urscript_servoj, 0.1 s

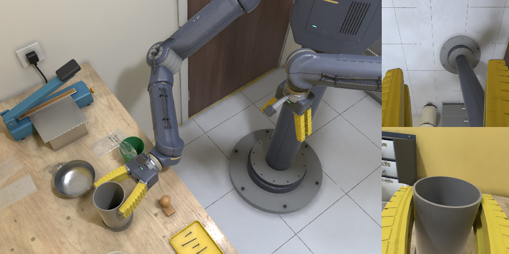R joints 40 44 -50 82 128 61 78, 803 -507 138, 90 -44 0, -44 -90 0, 85. L joints 109 5 -107 110 -100 83 -135, 439 -85 214, 0 0 -100, -51 -86 0, 110. Camera 1137 -160 1140, -54 -17 -83, -30 95 0
servoj([0.7010, 0.7737, -0.8713, 1.4264, 2.2286, 1.0687, 1.3698]) # right
rq_move(57) # right
servoj([1.9096, 0.0790, -1.8637, 1.9123, -1.7395, 1.4448, -2.3513]) # left
rq_move(0) # left

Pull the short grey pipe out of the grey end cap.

servoj([0.7088, 0.7816, -0.8679, 1.4446, 2.2460, 1.0776, 1.3459]) # right
rq_move(80) # right
